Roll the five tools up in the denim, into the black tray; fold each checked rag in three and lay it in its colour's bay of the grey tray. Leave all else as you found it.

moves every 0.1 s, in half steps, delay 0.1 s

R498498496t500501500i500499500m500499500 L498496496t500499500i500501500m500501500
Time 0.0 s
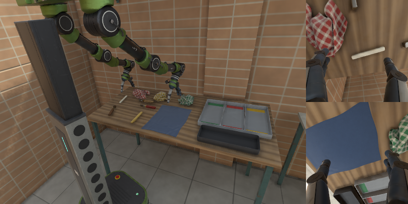C528 R530657556500600500567500574126t500425646i512574647m488574647e489571506 L425665641500600500433500426126t500575645i512426647m488426647e398571587

R492506492500504500500t500502501i500498501m500498501 L494500488500504500500t500497501i500502501m500502501
R484518488500508500500t500506503i500495502m500495502 L490508480500508500500t500493503i500506502m500506502
R470536478500516500500t500504500i500496500m500496500 L482520464500518500500t500495500i500505500m500505500
R458554470500526500500t500504499i500496499m500496499 L474530450502526500500t500496499
R444564464500532500500t500506498 L468534438502532500500t500495499i500503499m500503499
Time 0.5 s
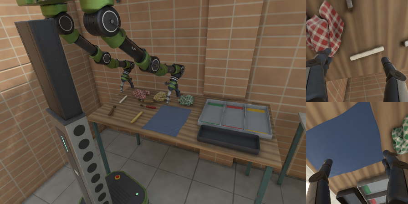C528 R528660554500600500571500570121t500430647i512569648m488569648e488572505 L424667638500600500429500430120t500569647i512432648m488432648e396575584

R434566464502538500500t500503499i500497499m500497499 L464534430500534500500t500494501i500505501m500505501
R422556470502542500500t500503500i500496500m500496500 L462530428500534500500t500498499i500502499m500502499
R414544478502544500500t500504500i500495500m500495500 L460526426500534500500t500497499i500504499m500504499
R406530484500546500500i500496500m500496500 L460520426500534500500t500492499i500509499m500509499
R400520490500546500500t500505500i500495500m500495500 L460516426500534500500t500496501i500503501m500503501
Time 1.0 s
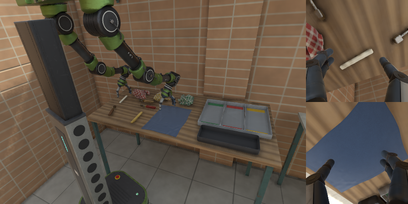C528 R514672549500600500587500549110t500436646i512563647m488563647e479584495 L417674625500600500414500448110t500564646i512437647m488437647e388589567

R396514494500546500500t500507500i500494500m500494500 L460512426500532500500t500488501i500509501m500509501
R394512496502546500500t500507501i500494501m500494501 L458508424500532500500t500495500i500506500m500506500
R394512496502546502500t500502500i500497500m500497500 L460506424500532500500t500491499i500510499m500510499
R394512494502546502500t500504500i500495500m500495500 L460506424500532500500t500499500i500501500m500501500
R396510494500546502500t500509499i500490499m500490499 L460506424500532500500t500490499i500507500m500507500
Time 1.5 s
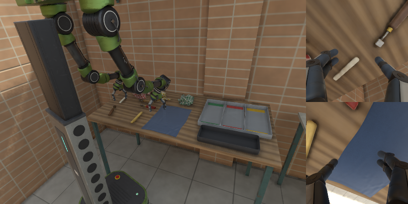C528 R494675548501600500598499519096t500444646i512556647m488556647e465594483 L409676610501600500405501469086t500552646i512449647m488449647e378598549

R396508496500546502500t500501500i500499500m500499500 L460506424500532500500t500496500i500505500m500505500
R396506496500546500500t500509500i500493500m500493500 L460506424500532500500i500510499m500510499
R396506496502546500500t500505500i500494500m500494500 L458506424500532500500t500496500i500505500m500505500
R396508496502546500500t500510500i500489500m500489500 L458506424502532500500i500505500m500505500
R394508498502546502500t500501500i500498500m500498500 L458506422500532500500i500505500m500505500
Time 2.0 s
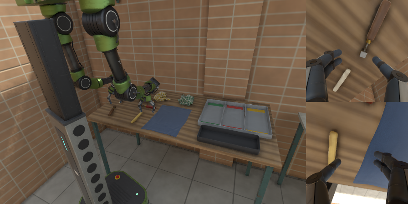C528 R471677547501600500599499484074t500454646i512545647m488545647e452600469 L401678594501600500400501493071t500544646i512457647m488457647e365602530

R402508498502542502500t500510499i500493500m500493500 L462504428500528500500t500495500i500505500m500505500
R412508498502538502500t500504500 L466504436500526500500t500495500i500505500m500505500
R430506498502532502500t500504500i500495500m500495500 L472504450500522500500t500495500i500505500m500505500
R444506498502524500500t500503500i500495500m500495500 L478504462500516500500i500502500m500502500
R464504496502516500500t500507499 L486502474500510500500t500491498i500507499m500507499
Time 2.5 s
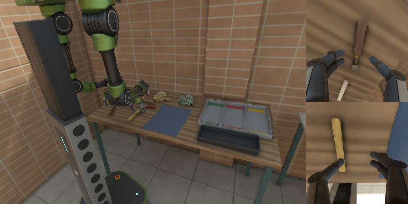C528 R454679547500600500591500459061t500460646i512539647m488539647e446602460 L394679582501600500401501510058t500538646i512463647m488463647e355602519

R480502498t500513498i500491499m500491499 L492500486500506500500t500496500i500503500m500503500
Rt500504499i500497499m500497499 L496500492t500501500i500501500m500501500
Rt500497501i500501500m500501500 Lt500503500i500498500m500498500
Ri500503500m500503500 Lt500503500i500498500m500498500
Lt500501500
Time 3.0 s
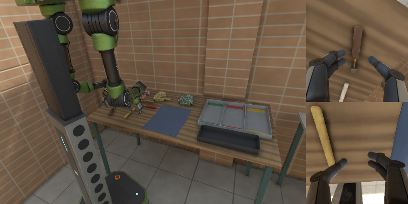C528 R452679547500600501590500456051t500466645i512534646m488534646e445602459 L393679581501600500401501513054t500536645i512465646m488465646e354601518

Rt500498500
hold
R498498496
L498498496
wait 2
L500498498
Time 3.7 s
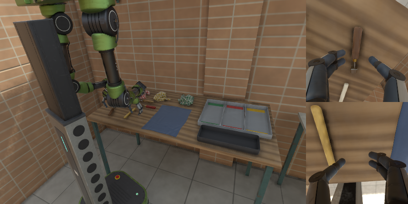C528 R452679547500600501590500456055t500463646i512536646m488536646e445602458 L393679581501600500401501513055t500537645i512465646m488465646e353601518

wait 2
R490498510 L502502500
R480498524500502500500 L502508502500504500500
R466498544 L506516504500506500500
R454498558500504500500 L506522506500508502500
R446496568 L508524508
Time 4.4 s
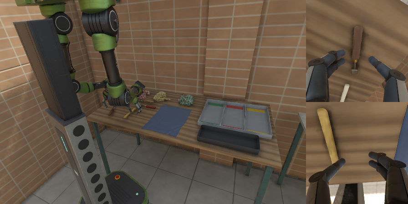C528 R448679551500600500589500455055t500463646i512536646m488536646e446602461 L394681581501600500401501515055t500537645i512465646m488465646e354601518

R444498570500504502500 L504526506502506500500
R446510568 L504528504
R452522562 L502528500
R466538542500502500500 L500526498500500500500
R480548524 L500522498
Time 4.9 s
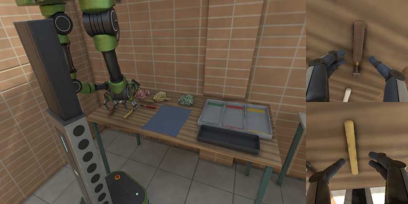C528 R438681565500600500589500454055t500463646i512536646m488536646e446600473 L395686582500600500402500518055t500537645i512465646m488465646e356602520

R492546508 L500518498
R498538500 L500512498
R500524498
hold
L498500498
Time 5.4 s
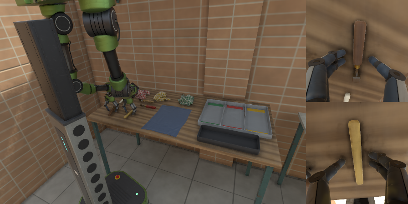C528 R437689567500600499588500453055t500463646i512536646m488536646e446598480 L395689582500600500402500518055t500537645i512465646m488465646e357602521

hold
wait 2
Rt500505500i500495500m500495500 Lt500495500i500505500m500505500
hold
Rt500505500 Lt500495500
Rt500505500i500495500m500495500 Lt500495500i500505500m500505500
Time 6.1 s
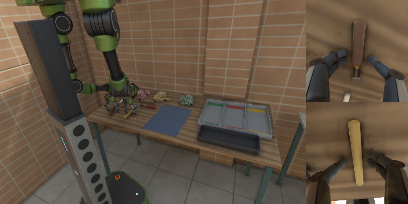C528 R437689567500600500588500453050t500466646i512533646m488533646e446598480 L395689583500600500402500518049t500534645i512467646m488467646e357602521

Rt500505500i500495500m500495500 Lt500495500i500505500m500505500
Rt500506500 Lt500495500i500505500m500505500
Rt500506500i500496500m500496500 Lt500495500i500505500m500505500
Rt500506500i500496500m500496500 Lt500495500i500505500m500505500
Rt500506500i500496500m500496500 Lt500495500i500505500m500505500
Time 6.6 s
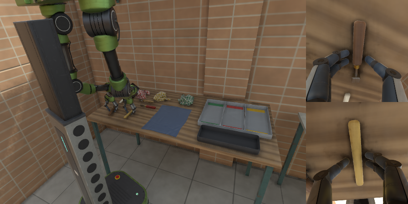C528 R437689567500600500588500453036t500474646i512527646m488527646e446598480 L395689582500600500402500518036t500527645i512474646m488474646e357602521

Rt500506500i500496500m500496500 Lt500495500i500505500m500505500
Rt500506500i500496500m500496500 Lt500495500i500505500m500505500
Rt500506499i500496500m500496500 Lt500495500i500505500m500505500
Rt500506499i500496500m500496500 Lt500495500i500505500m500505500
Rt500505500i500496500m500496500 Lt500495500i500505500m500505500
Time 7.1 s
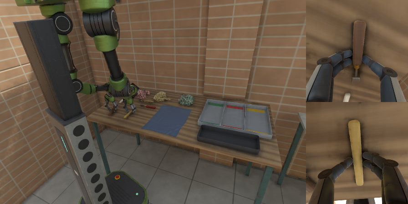C528 R437689567500600500588500453022t500482646i512521646m488521646e446598480 L395689582500600500402500518022t500520645i512481646m488481646e357602521

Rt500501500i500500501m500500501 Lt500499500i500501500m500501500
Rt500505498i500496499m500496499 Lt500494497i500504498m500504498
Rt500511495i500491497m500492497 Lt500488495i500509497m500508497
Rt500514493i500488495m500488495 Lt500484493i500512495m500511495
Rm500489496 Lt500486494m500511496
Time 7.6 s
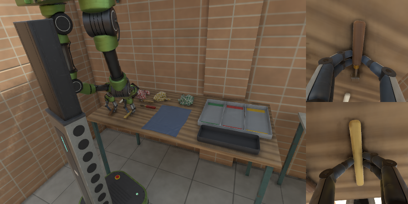C528 R437690567500600500588500453017t500485645i512520647m488520646e446598480 L395690582500600500402500518018t500517645i512482647m488483646e357602521

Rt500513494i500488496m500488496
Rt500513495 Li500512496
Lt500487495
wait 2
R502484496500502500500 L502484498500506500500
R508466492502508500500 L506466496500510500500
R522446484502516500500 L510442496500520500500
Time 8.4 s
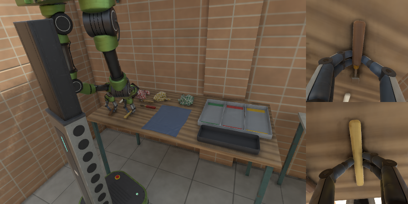C528 R437689567500600500588500453017t500486644i512519646m488519646e446598480 L395689583500600500402500518017t500517645i512483646m488483646e357602521

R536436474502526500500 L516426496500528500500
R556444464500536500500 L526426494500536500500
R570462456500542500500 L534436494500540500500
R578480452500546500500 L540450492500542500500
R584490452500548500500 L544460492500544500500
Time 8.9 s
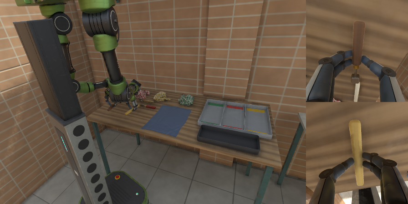C528 R444679562500600501578500438017t500486644i512519646m488519646e446601469 L398677582500600500407500536017t500517645i512483646m488483646e353601519

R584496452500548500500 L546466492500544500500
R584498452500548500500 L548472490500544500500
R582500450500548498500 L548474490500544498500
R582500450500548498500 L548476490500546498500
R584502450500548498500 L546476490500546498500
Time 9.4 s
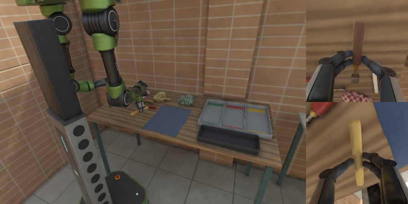C528 R461678553499600501554501416017t500486644i512519646m488519646e445602458 L408670581500600500422500563017t500517645i512483646m488483646e352601520

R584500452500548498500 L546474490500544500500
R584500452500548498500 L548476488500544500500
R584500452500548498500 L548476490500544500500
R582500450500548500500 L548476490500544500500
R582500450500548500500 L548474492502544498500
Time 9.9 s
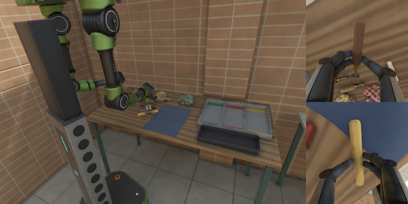C528 R478678543500600501523501403017t500486644i512519646m488519646e443602452 L418666579500600500445500583017t500517645i512483646m488483646e353602522

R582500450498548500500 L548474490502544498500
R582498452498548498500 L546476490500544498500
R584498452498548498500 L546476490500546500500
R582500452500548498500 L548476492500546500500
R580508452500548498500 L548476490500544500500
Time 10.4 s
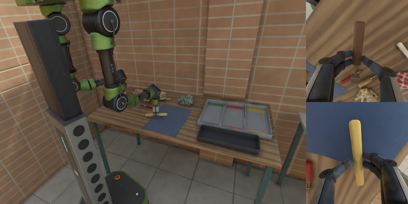C528 R496678533499600500487500401017t500486644i512519646m488519646e442602450 L428661577500600500476500597017t500517645i512483646m488483646e355602523

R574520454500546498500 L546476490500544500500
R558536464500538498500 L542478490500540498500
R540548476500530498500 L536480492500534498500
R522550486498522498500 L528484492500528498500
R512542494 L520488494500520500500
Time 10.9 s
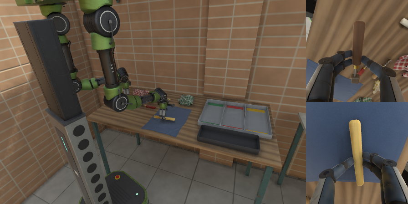C528 R508683526500600501462501408017t500486644i512519646m488519646e443602452 L437657576500600500502500600017t500517645i512483646m488483646e356602524

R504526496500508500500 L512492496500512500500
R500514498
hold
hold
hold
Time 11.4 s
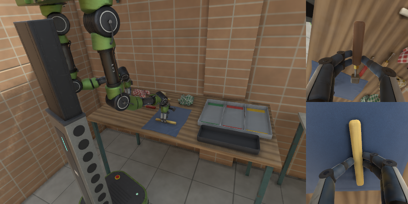C528 R510689525500600500456500410017t500486644i512519646m488519646e445602453 L440655575500600500511500599017t500517645i512483646m488483646e357602525

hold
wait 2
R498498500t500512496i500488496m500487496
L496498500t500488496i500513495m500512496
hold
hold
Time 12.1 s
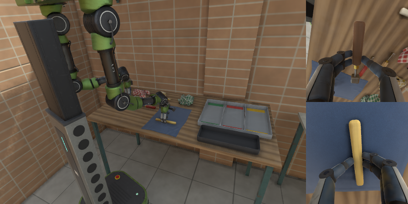C528 R510689526500600500456500410017t500485645i512519646m488519646e445602453 L439655575500600500511500599017t500517645i512483646m488484646e357602525

hold
R500498500
hold
Rt500507498i500494498m500494498
Rt500501500i500499500m500499500
Rt500499500i500502500m500502500
Rt500497500i500503500m500503500
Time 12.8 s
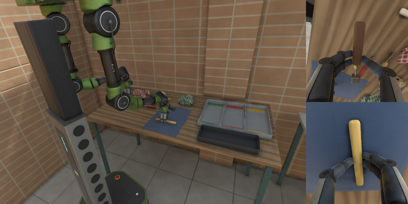C528 R510689526500600500456500410019t500484646i512519646m488519646e445602454 L439655575500600500511500599017t500517645i512483646m488484646e357602525

Rt500496500i500504500m500504500
Rt500489500i500508500m500508500
Rt500490500i500506500m500506500
hold
hold
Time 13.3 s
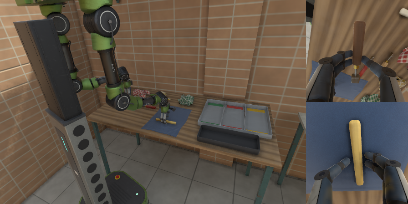C528 R510689526500600500456500410036t500473646i512527646m488527646e445602454 L439655575500600500511500599017t500517645i512483646m488484646e357602525

hold
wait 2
R498482496 L514498490500504500500
R500464492 L532496482500506500500
R502436488 L556494470500508500500
R506418484 L574492460500510500500
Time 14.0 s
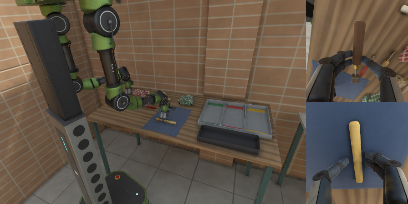C528 R510686525500600501456500410039t500471646i512528646m488527646e444602453 L442655574500600500513500599017t500517645i512483646m488484646e358602525

R512408474498500500500 L588492454500512500500
R520406464 L594492450500514500500
R530416450 L596492450500514500500
R540424442 L596492450500514500500
R546434434 L596492450500514500500
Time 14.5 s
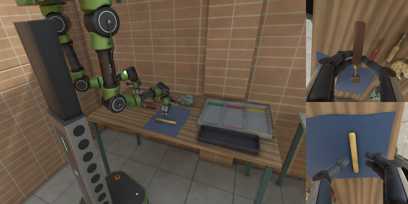C528 R514669519500600500456500410039t500471646i512528646m488527646e440602449 L460654565499600500521500598017t500517645i512483646m488484646e370602529

R548440430 L596492448498514498500
R548442426 L596492448498512498500
R550444424 L596492448498512498500
R550444424 L594492450500514500500
R552444424 L594492450500514500500
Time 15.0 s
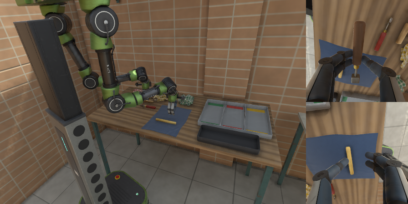C528 R524657505500600500456500410039t500471646i512528646m488527646e439602450 L480653555500600500530500596017t500517645i512483646m488484646e387599529

R550444426 L592490450500514500500
R550442426 L592490450500514498500
R550442426 L592490450500514498500
R550444426 L592492452500512498500
R544448434 L584492454500512498500
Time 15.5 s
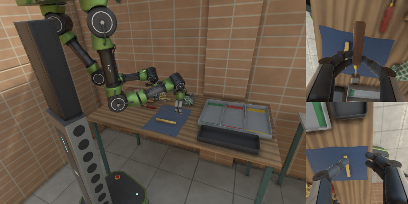C528 R535646490500600500456500410039t500471646i512528646m488527646e443602452 L499652545499600500539500592017t500517645i512483646m488484646e404592528

R538456442 L572492460498510498500
R528464454 L556492468498508498500
R520474466 L540492478500506500500
R510482480 L522494486500504500500
hold
